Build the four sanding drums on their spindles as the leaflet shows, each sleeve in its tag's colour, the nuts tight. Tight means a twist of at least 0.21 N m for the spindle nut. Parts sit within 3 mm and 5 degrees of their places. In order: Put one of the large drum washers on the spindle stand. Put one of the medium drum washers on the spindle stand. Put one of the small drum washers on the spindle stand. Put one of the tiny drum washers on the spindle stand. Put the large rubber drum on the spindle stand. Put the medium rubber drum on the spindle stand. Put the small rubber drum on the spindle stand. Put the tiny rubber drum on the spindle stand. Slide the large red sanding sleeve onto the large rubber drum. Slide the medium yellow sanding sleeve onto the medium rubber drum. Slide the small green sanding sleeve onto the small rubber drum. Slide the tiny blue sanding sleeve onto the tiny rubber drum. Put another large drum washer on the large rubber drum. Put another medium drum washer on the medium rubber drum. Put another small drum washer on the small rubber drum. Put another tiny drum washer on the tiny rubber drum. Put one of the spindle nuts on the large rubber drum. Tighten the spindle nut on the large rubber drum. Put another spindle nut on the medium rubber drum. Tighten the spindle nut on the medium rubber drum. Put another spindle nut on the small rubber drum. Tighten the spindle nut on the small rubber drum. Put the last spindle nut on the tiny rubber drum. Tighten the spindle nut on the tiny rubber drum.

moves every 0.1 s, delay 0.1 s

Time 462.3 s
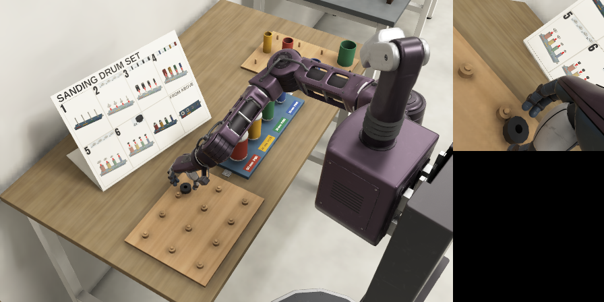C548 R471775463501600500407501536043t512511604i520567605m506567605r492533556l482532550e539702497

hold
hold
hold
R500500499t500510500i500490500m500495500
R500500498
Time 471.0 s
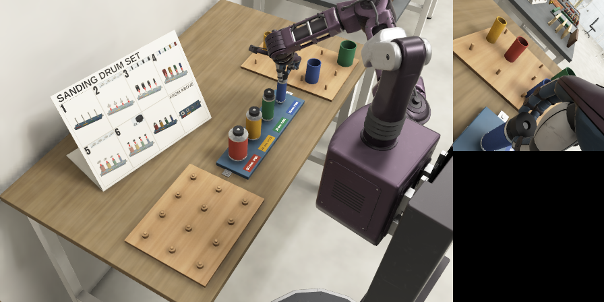C548 R543751553499600500555501584024t511522604i521558605m505558605r492536547l482535542e592676520

R501500500
hold
hold
Rt502512497i498493498m500496498
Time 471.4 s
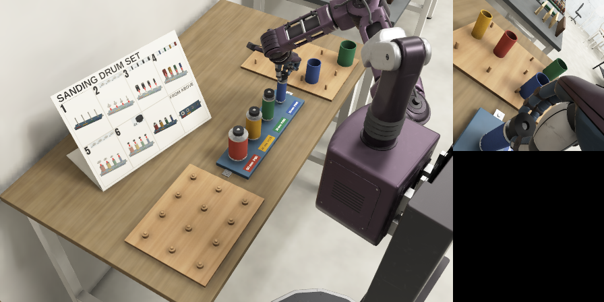C548 R544751553499600500560500580024t512521604i521557605m505557605r492536547l482535542e587673520

Rt500501500i500499500m500499500
Rt500498500i500502500m500502500
Rt500497500i500504500m500504500
Rt501494500i500507500m500507500r500500501l500500501
Rr500499503l500499503
Ri500503500r500498506l501498505
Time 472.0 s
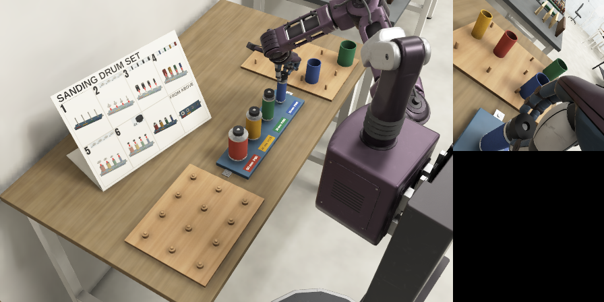C548 R544751553500600500560500580032t512517605i520561605m505561605r492536547l482535543e587673520

Rt500499500r500499504l500499503
R500500498500490500500l501498503
R500500498500470500500t500501500r500500502l500499502
R500500498500453500500l501499502e545508502
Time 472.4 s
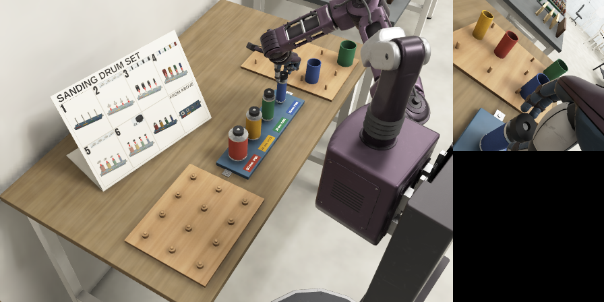C548 R544751553500600500557500582039t513513605i521565605m505565605r492534552l482533547e588673520

R500499498500446500500e558523501
R501499498500444501500r500500502l500500501e562533497
R501499499500444501500l500500501e560534492
R501498500501445501500
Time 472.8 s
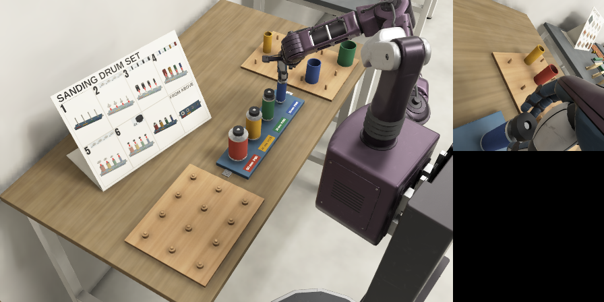C548 R543751552500600499490501600038t513514605i520565605m505565605r492534554l482532549e608680520

R501499500501447500500
R500499499500451501500
R499499500500456501500
R499498501500460501500
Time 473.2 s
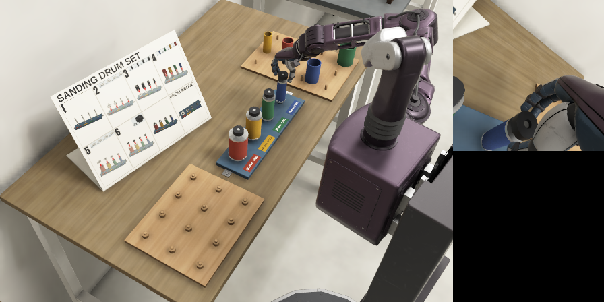C548 R544751552501600499426501567038t513514605i520565605m505565605r492534555l482532550e621686516

R500499501500461501500
R500499500500459501500
R499499499500457501500
R498499498500454501500
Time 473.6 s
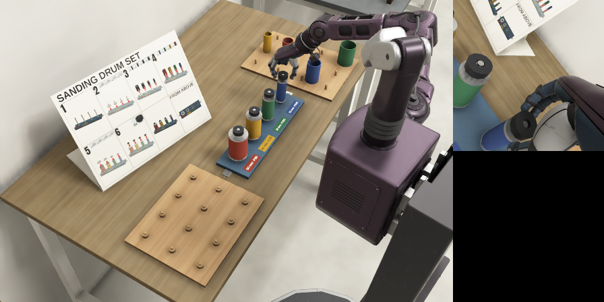C548 R544751553501600500402501518038t513514605i520565605m505565605r492534555l482532550e620688517

R498499498500449501500
R499499498500455501500
R499499498500470501500
R500499498501481500500
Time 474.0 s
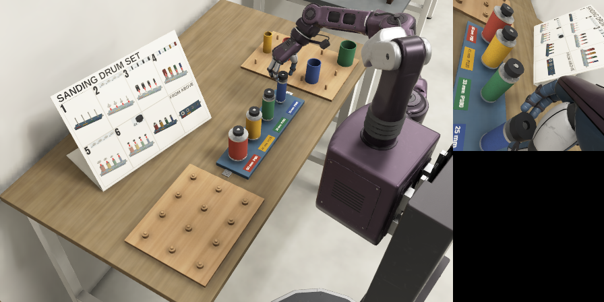C548 R544751553499600499411499455038t513514605i520565605m505565605r492534555l482532550e608691520

R500499498501485499500
R500499499501486499500
R500500499500486499500e481500502
R500501498500486500500e480494502
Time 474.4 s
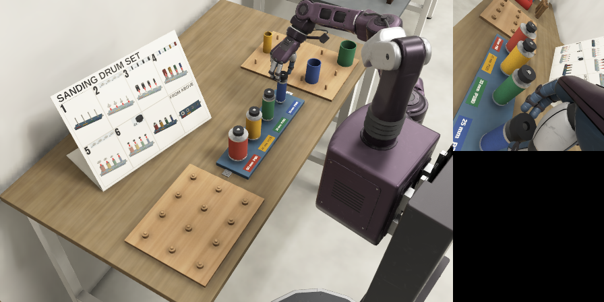C548 R544751553499600500424500435038t513514605i520565605m505565605r492534555l482532550e601693521

R499500498500486500500
R500498499500490500500
hold
hold
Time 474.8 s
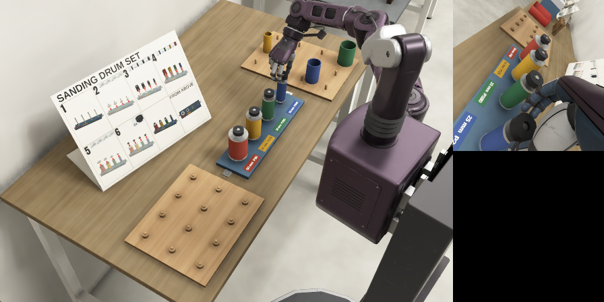C548 R544751553499600499437499422038t513514605i520565605m505565605r492534555l482532550e593690522

hold
hold
Rt500503500i499498500m501498500
Rt500505500i499495500m501495500
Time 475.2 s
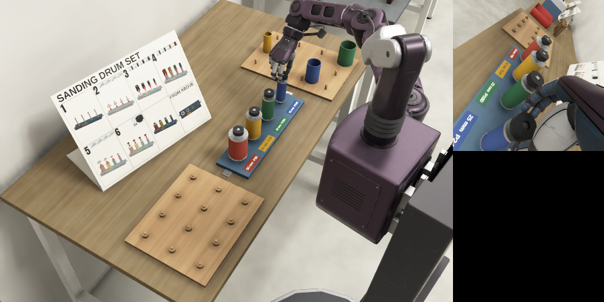C548 R544751553500600499438499422038t513514605i520565605m505565605r492534555l482532550e592689522

Rt500505500
Rt500505500i500495500m500495500
Rt500504500i500495500m500495500
Rt500501500i500499500m499500500
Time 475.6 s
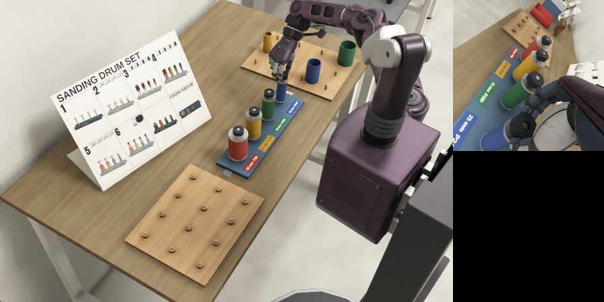C548 R544751553500600499438499422028t513519605i520560605m506560605r492534555l482532550e592689522

Rt500509498i500496499m499497499r500500499
Rt501517495i499493498m499494497r500500498l500501498
R500499499500501500500t502521493i499490497m500491496l501500498
R500499498500515500500m500492497r500500498l501500498
R500500498500535500500t502520494i499489497m500490497r500500498l501500498
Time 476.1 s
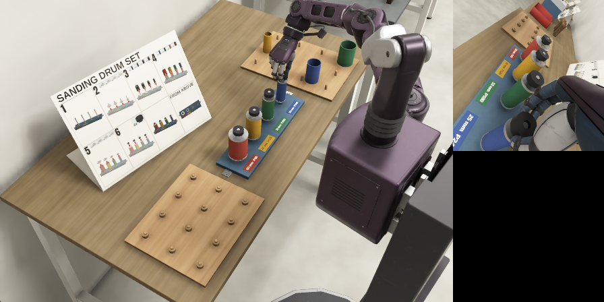C548 R544751553500600499437499423025t513521604i520558605m505558604r492534553l482533548e593689522

R501499498500548500500m500491498r500500498e556498495
R501499498500553500500r500500498l500500498
R500499499500551500500t503520494r500500498l500500498
R500499499500548500500
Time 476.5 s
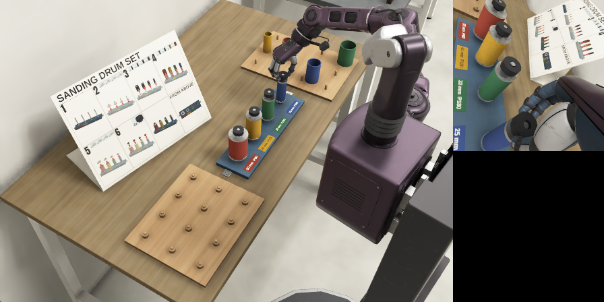C548 R544751553500600499403500478024t511521604i521558605m505558605r492534551l483533546e611687520

R500499499500544500500t504520494r500500498l500501498
R500500498500541500500
R500500498500538500500e511498496
R500500498499538500500r500501498l500501499e508507498
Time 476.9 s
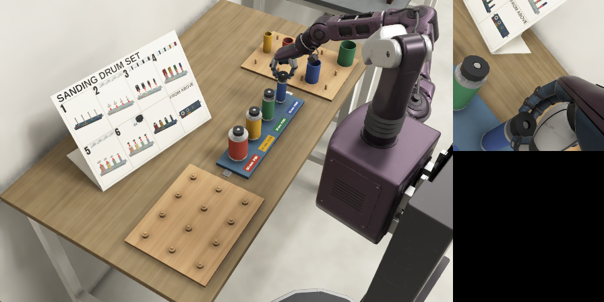C548 R544751553500600499407500536024t512521604i521558605m505558605r492534549l482534544e620684517

R500500498499541499500
R500499499500544499500e494507503
R500499499501549499500
R500500499500553499500t504519494i497488497m500490496r499501499l500501500
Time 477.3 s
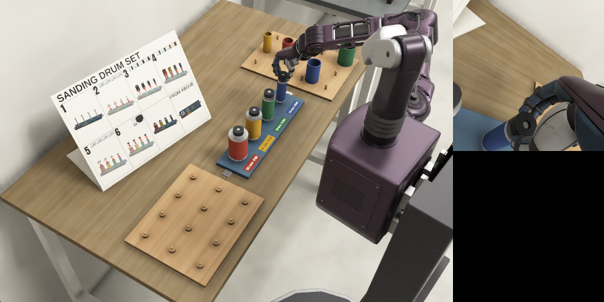C548 R544751553500600499441501581024t512522604i521558605m505558605r492535547l482534543e621686517

R500500499500554499500e464494510
R500500499500554499500e455492510
R499500498499554498500e447478507
R500500498499551498500e442468502
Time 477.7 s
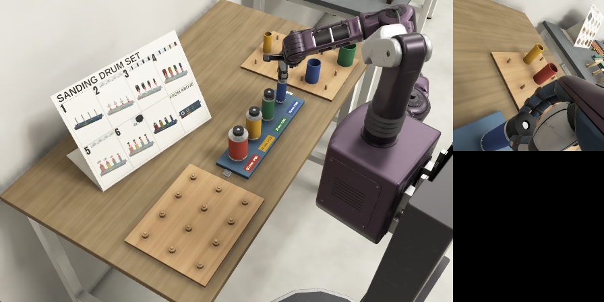C548 R544751553498600499511501599024t514521604i520558605m505558604r491536547l482535543e608685520

R500499499500533498500e458475499
R500498499501515498500
R501499499
hold
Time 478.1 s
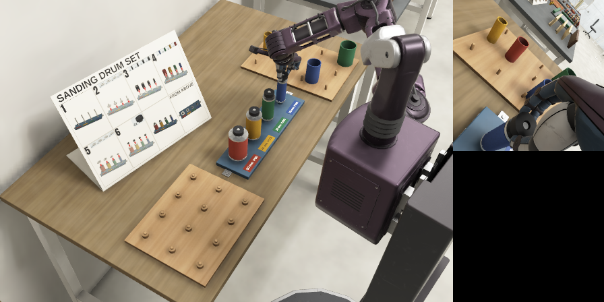C548 R544751553499600499548501588025t513521604i520558605m505558604r491536547l482535543e593676521

hold
Rt501511498i499494499m500496499
Rt499500500i500500501m500500501
Rt500498500i500502500m500502500
Rt500496500i500504500m500504500
Rt500494499i500506499m500507499r500500501l500500501
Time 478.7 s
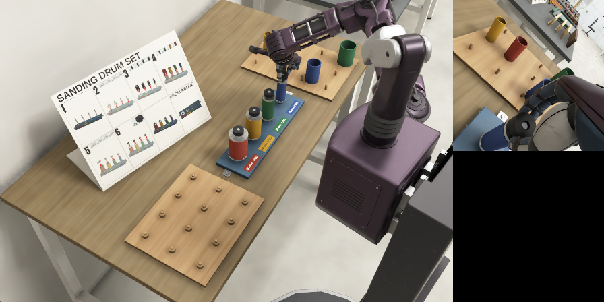C548 R544751553500600499549501587028t514519605i520559606m505558605r491536547l482535543e592676521

Rt499495500i500506500m500506500r500498505l500498504
Rt499497500i500502500m500503500r500499504l500499503
Rr501498504l501498504
R500499499500489500500t500501500r500499504l500500502
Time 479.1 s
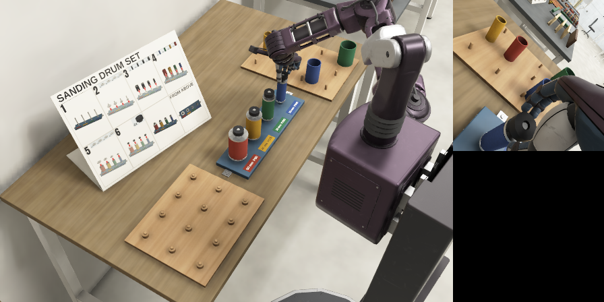C548 R544751553500600499549501587039t513513604i520565605m505565605r491534550l481534546e592676521

R500499499500469501500t500501500r500499504l500500502
R501499498500454501500m500500501r500501503l500500501
R501500497500448501500r500500501l500500501e552519496
R500499498500447501500r500500501e554529493
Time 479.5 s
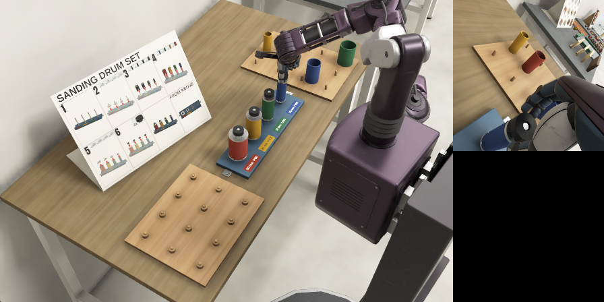C548 R544751553500600499515501599038t513514604i520564605m505565605r492533555l481534548e601677520

R501499500501446501500l501500501
R501498500501448501500
R500499499500452501500
R499499499500455501500
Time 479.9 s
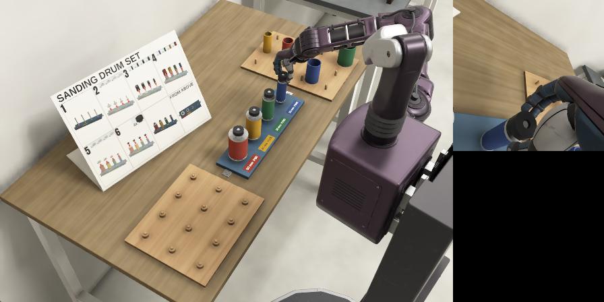C548 R544751552500600499445501583038t513514604i520564605m505565606r492533555l482533549e619685517

R499499500500458501500l500499501
R500499500501461501500
R499499500500461501500e496510503
R499499500500459501500
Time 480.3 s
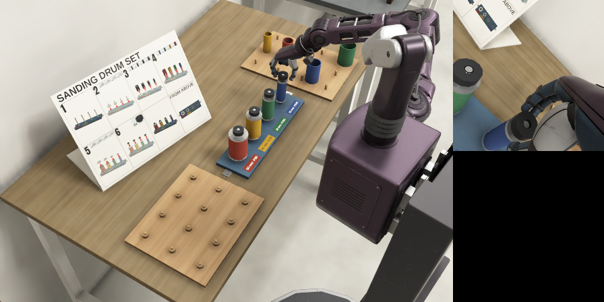C548 R544751552501600499408501538038t513514604i520564605m505565606r492533556l482533550e622686516

R499499499500456501500
R498499498500452502500
R499499498500451502500
R499499498500461501500
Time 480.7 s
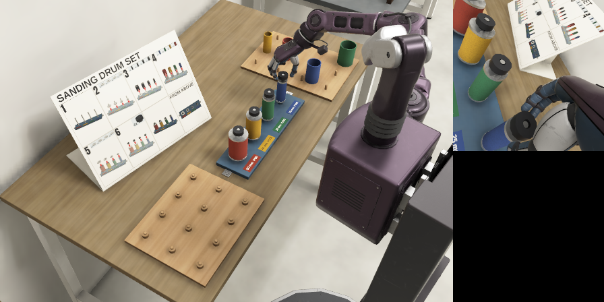C548 R544751553500600499402500479038t513514604i520564605m505565606r492533556l482533550e614690519

R499499498500474500500
R500500498501483500500e480500504
R500500498501486500500
R500499499501487500500
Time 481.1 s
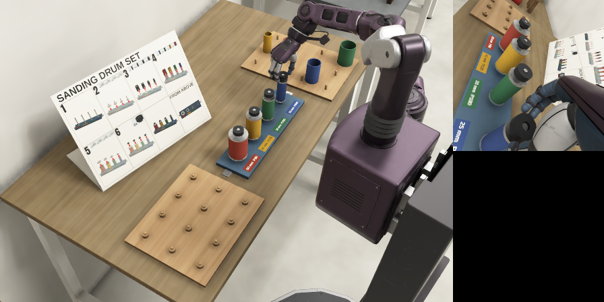C548 R544751553499600499420498440038t513514604i520564605m505565606r492533556l482533550e603692521

R500499499500486499500e481499501
R499501497500486499500e477490502
R499499498500488500500
R500498500e486488501
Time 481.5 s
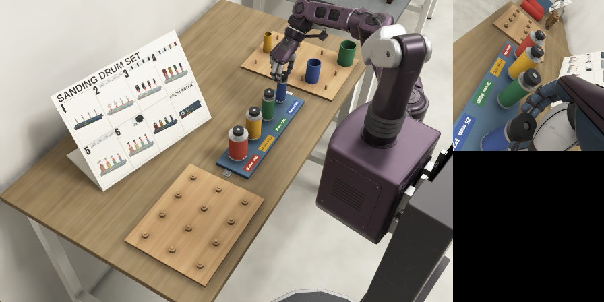C548 R544752552500600499433499426038t513514604i520564605m505565606r492533556l482533550e596691522

Re494494500
hold
hold
Rt500503500i500496500m500496500
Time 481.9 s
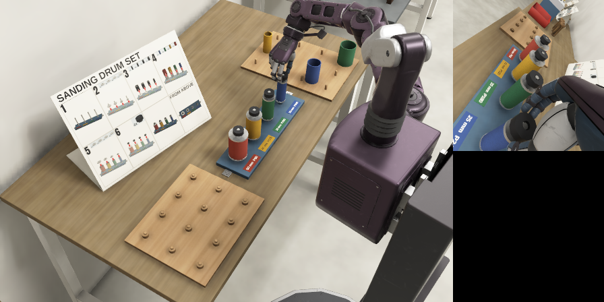C548 R544751553499600499437499422038t513514604i520564605m505565606r492533556l482533550e592688522

Rt500505500i500495500m500494500
Ri500495500
Rt500504500i500495500m500494500
Rt500504500i500496500
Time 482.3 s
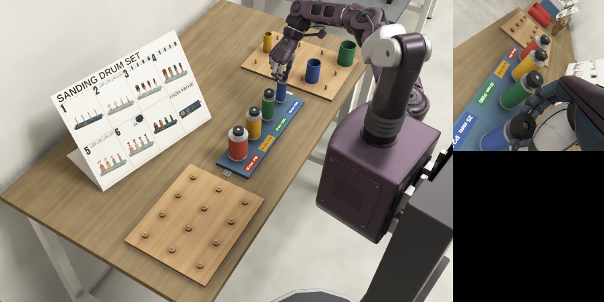C548 R544751553499600499437499423031t513517604i520561605m505561606r492533556l482533550e592688522

Rt500506499i500497499m500497499r500500499
Rt501514497i499494498m500494497r500500498l500500498
Rt502521494i499491497m500491496r500500497l501500498
R500499498500501500500
R501500498500516499500t502521494i499489497m500489496r500500498l501501498
